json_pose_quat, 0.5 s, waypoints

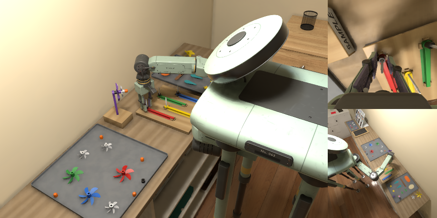R 665 -193 50, 0 0 -100, -31 -95 0, 28. Base. Camera -98 742 1041, 44 -62 -65, -84 -54 -5
{"arm": {"position": [0.665, -0.193, 0.050], "rotation": [0.000, 0.987, -0.159, 0.000], "gripper": 0.028}, "base": [0.000, 0.000, 0.000]}

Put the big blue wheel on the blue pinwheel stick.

{"arm": {"position": [0.664, -0.188, 0.108], "rotation": [-0.001, 0.988, -0.156, 0.003]}}
